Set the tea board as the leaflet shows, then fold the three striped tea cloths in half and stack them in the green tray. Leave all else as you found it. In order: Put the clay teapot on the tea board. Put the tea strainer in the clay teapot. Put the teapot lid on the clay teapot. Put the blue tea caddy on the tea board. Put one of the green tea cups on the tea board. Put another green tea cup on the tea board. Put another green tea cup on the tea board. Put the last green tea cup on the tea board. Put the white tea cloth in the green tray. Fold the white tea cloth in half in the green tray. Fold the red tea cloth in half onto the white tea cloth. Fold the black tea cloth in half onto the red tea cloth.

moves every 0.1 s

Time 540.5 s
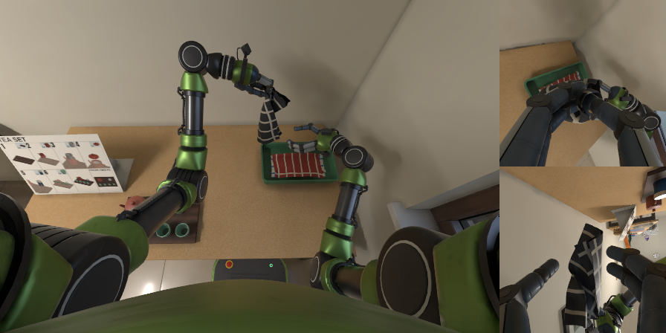C561 R541650365413534536462499408059t500461646i512537647m488538646e557658250 L513611380567569526572447455000t500504644i512495648m488495647e453635306

R496495507501491501500 L497499498
R496496505501493501500
R497497503501495501500 L498499498500501500500
hold
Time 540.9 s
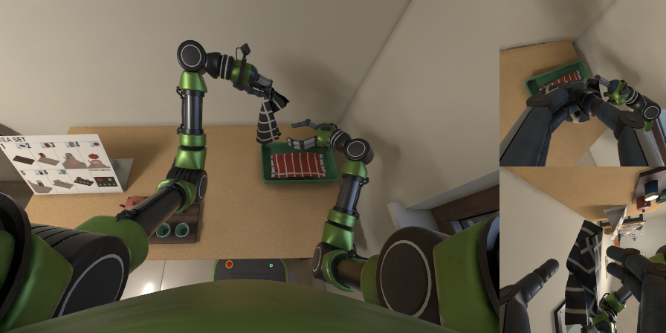C561 R539649368410533529470500405059t500461646i512537647m488538646e559657256 L512611380567570525572447454000t500504644i512495648m488495647e453635307

R499499500500499500500
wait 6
R499499499
hold
hold
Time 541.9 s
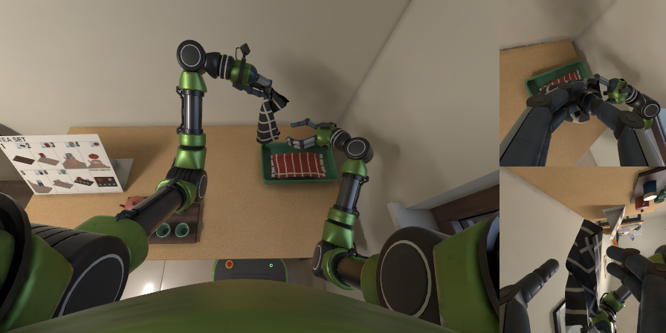C561 R539649368410533528471500404059t500461646i512537647m488538646e559657257 L512611380567570525571447454000t500504644i512495648m488495647e452635307

hold
hold
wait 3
R498500499
R495501499
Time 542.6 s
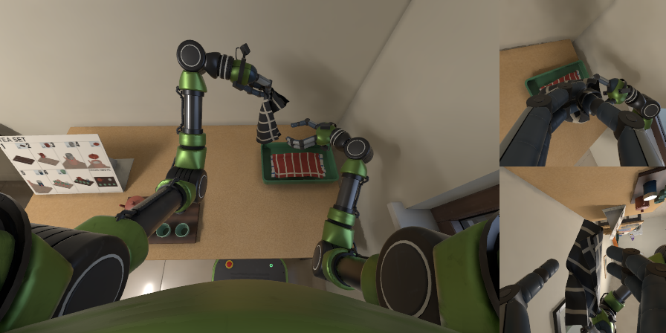C561 R539649368410533528471500404059t500461646i512537647m488538646e559657257 L512611380567570525571447454000t500504644i512495648m488495647e452635307

R491502499
R487503499t500501500
R483503498
R481504498i500499500
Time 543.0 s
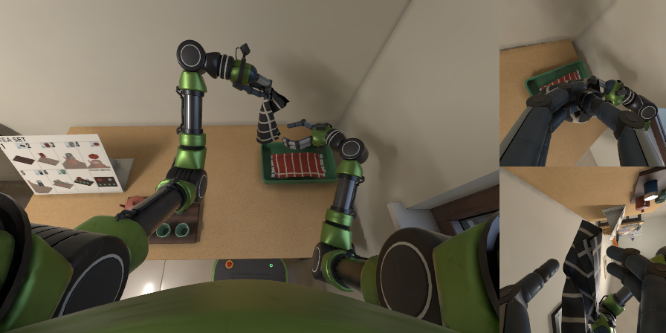C561 R535650368410533528471500404059t500462646i512537647m488538646e558657256 L512611380567570525571447454000t500504644i512495648m488495647e452635307

R480504499m500499500
R480505499m500500501
R481505500t500505499i500497499m500497500
R482505500t500502500i500498500
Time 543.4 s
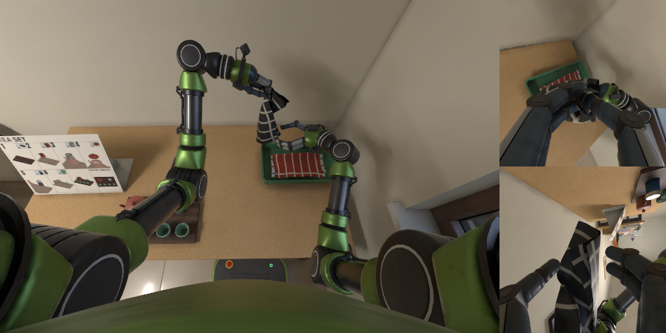C561 R529652368410533528471500404055t500464645i512536646m488536647e557657254 L512611380567570525571447454000t500504644i512495648m488495647e453635307

R484504501t500506499i500495499m500495499
R485503500t500500501i500499500m500498500
R487503500
R489502500
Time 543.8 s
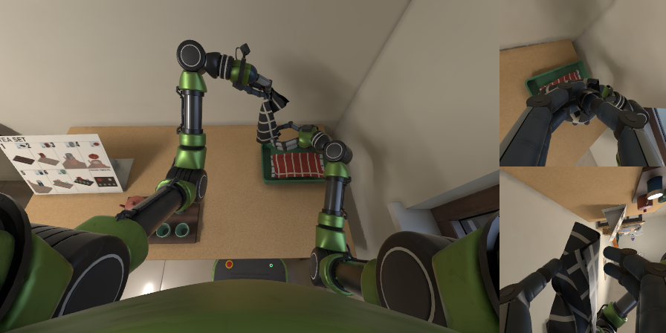C561 R524653368410533528471500404052t500465646i512534646m488534646e556657253 L512611380567570525571447454000t500504644i512495648m488495647e453635307

R492502500
R495501500
hold
hold
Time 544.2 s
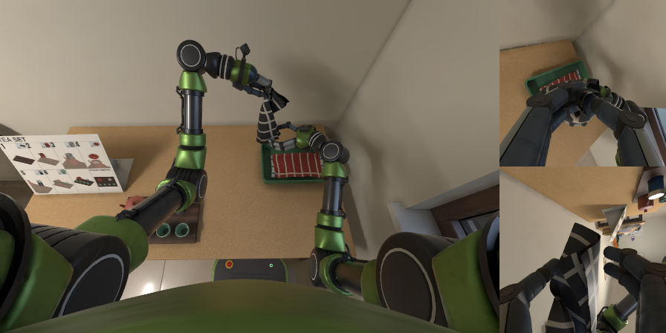C561 R522654369410533528471500404052t500464646i512534646m488534646e556657253 L512611380567570525571447454000t500504644i512495648m488495647e453635307

hold
Rt500505499i500496500m500495500
hold
Rt500501499i500500501m500500501
Rt500508498i500494499m500495499
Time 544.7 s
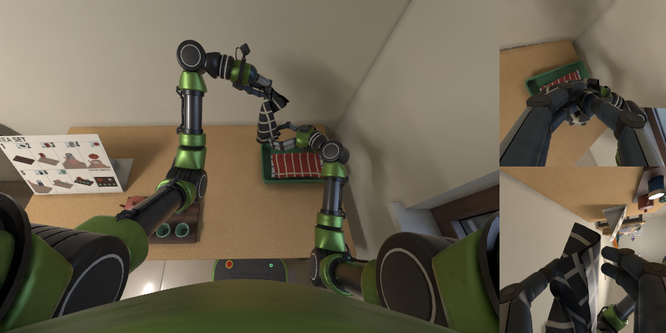C561 R522654369410533528471500404046t500468645i512532647m488531647e556657253 L512611380567570525571447454000t500504644i512495648m488495647e453635307

Rt500502500i500498500m500499500
Rt500507499i500494499m500494499
R499499498t500501501i500498500m500498500
Rt500503501i500496501m500496501
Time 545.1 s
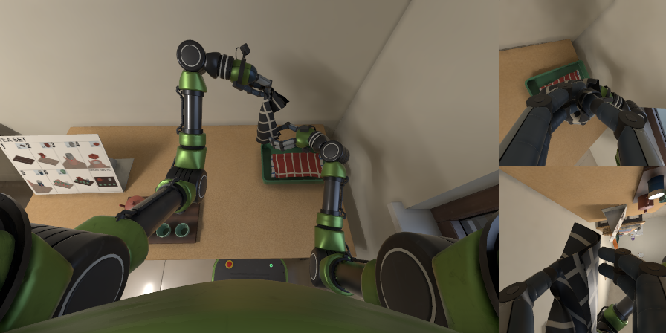C561 R522654369410533528471500404036t500474645i512527646m488527646e556657253 L512611380567570525571447454000t500504644i512495648m488495647e453635307

Rt500503501i500496501m500496501
R499499498t500504500m500495500
R499499497t500510500i500489500m500489500
Rt500507498i500494498m500494498
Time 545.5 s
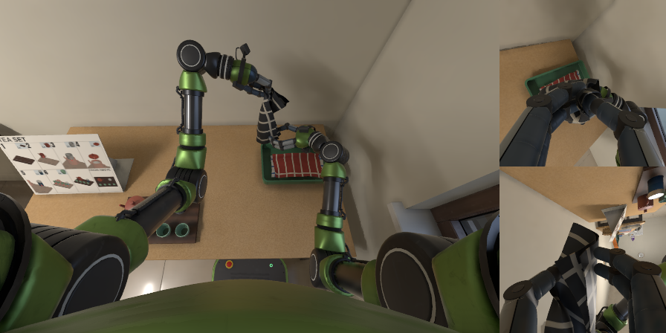C561 R522654368410533528471500404022t500480645i512520647m488519647e556657253 L512611380567570525571447454000t500504644i512495648m488495647e453635307

Rt500502500i500497500m500497500
Rt500502499i500497499m500497499
Rt500513495i500489497m500489497
Rt500524488i500480492m500480492
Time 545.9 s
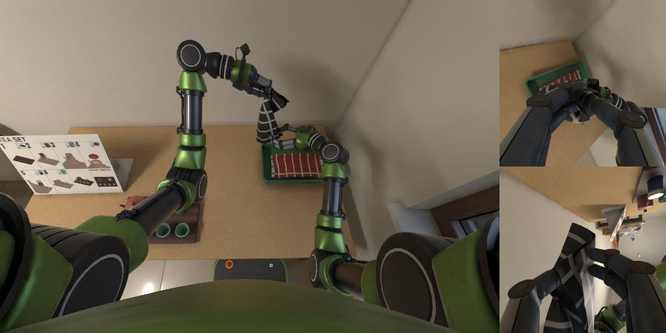C561 R522654368410533528471500404005t500489642i512512644m488511645e556657252 L512611380567570525571447454000t500504644i512495648m488495647e453635307

Rt500526486i500479490m500479490
Rt500516492i500485494m500485494
Rt500517491i500484493m500486493
R499499498m500485493
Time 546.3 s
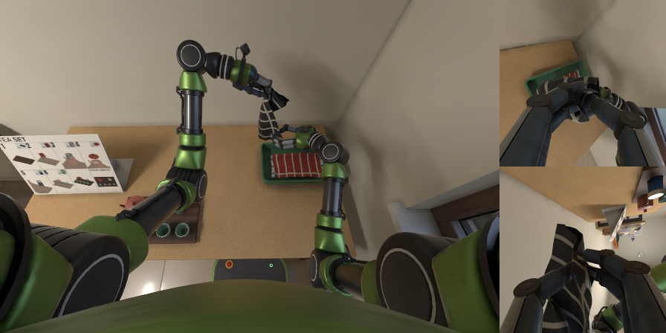C561 R522654368410533528471500404000t500494640i512508644m488507643e556657252 L512611380567570525571447454000t500504644i512495648m488495647e453635307

Rt500518490i500483492m500484493
R499500497
hold
Rt500519490i500483492m500484492
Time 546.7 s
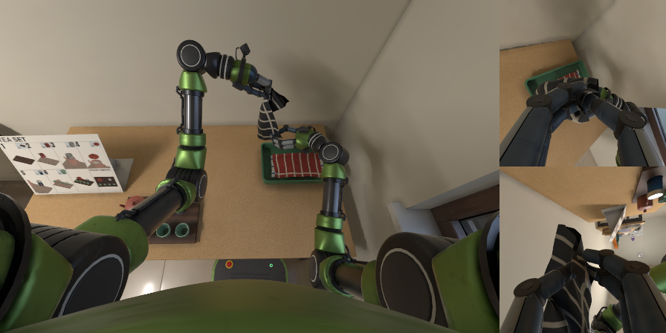C561 R522654367410533528470500404000t500494640i512508644m488506644e556657252 L512611380567570525571447454000t500504644i512495648m488495647e453635307

Rt500519489
Ri500482492
Rt500519489m500483492
Ri500482491
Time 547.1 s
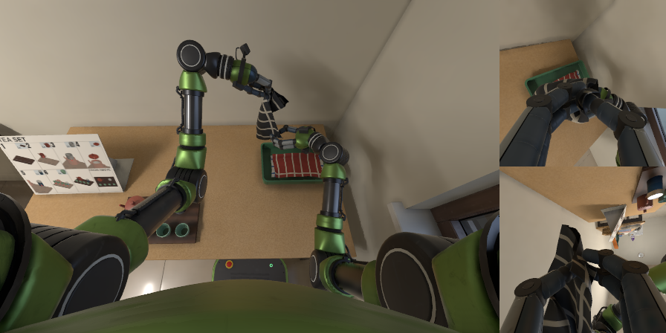C561 R522654367410533528470500404000t500494641i512508644m488506644e556657252 L512611380567570525571447454000t500504644i512495648m488495647e453635307

Rt500520489
Ri500482491m500483491
Rt500520488
R502499499500500499500m500482491 L500501498500499500500
